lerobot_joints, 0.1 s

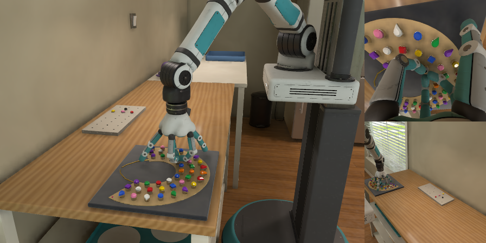R joints -51 47 90 0 43 -68, 430 460 30, -1 0 -100, -48 87 0, 9, tips 0 -12 131, 100 -33 139, 7 11 132, -7 10 132, -101 -32 139. Torso joints 672. Base. Camera 260 1251 444, 18 -92 -34, -98 -19 -1
{"j1.pos": -50.9, "j2.pos": 46.8, "j3.pos": 90.2, "j4.pos": 0.5, "j5.pos": 43.1, "j6.pos": -68.4, "grip.pos": 6, "thumb_x.pos": 0.0, "thumb_y.pos": -12.0, "thumb_z.pos": 131.4, "index_x.pos": 100.2, "index_y.pos": -32.9, "index_z.pos": 139.0, "middle_x.pos": 7.0, "middle_y.pos": 10.5, "middle_z.pos": 132.1, "ring_x.pos": -7.5, "ring_y.pos": 10.5, "ring_z.pos": 131.6, "little_x.pos": -100.6, "little_y.pos": -32.5, "little_z.pos": 139.1, "t1.pos": 671.5, "forward.pos": 0.0, "left.pos": 0.0, "turn_left.pos": 0.0}

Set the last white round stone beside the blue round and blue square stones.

{"j1.pos": -50.9, "j2.pos": 46.1, "j3.pos": 90.3, "j4.pos": 0.6, "j5.pos": 43.7, "j6.pos": -68.5, "grip.pos": 5, "thumb_x.pos": 0.0, "thumb_y.pos": -11.8, "thumb_z.pos": 131.2, "index_x.pos": 100.8, "index_y.pos": -32.8, "index_z.pos": 138.4, "middle_x.pos": 7.2, "middle_y.pos": 8.9, "middle_z.pos": 131.3, "ring_x.pos": -6.0, "ring_y.pos": 9.8, "ring_z.pos": 131.1, "little_x.pos": -101.3, "little_y.pos": -32.5, "little_z.pos": 138.3, "t1.pos": 671.6, "forward.pos": 0.0, "left.pos": -0.1, "turn_left.pos": 0.0}
